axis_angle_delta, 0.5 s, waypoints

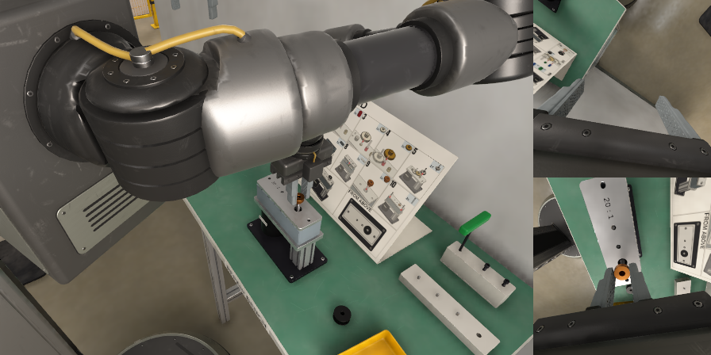R 376 -240 1024, 0 0 -100, 91 -41 0, 23. L 582 188 1256, 0 0 -100, 0 100 0, 110. Base. Camera -92 -473 1554, 61 41 -68, 55 -83 0

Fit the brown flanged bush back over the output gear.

right position: 0.1 0.0 -0.9; rotation: 0.01 -0.01 1.00 0.5; gripper: 0.0
left position: 0.0 0.0 0.0
base: 0.0 0.0 0.0
